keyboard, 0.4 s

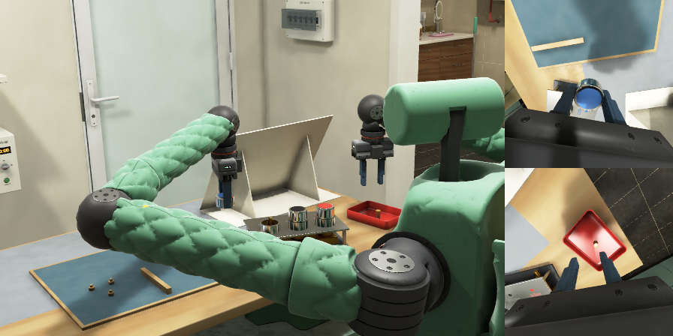R 326 616 1875, 0 100 0, 98 0 19, 40. L -89 594 1680, 0 100 0, -22 0 97, 46. Camera 737, -1 29 96, 100 3 0

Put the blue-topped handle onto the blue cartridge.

L> d67 r8 s15 x9
